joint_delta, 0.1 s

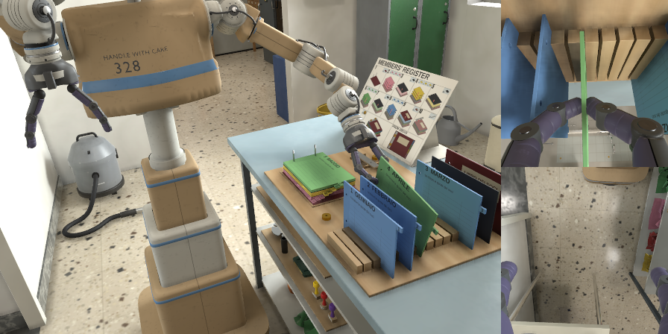R joints 127 8 -126 61 -84 45 45, 470 -216 394, 0 0 -100, 0 100 0, 126, tips 0 -74 146, 0 74 147. L joints 24 53 -27 80 -31 -25 -24, 551 471 133, 74 -1 -67, 2 100 0, 0, tips 0 7 145, 0 -7 146. Torso joints 652. Base. Camera 1336 -102 679, -85 26 -46, 34 94 -10

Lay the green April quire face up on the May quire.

L540529524547390467574500t500472481i500541468 B500500500
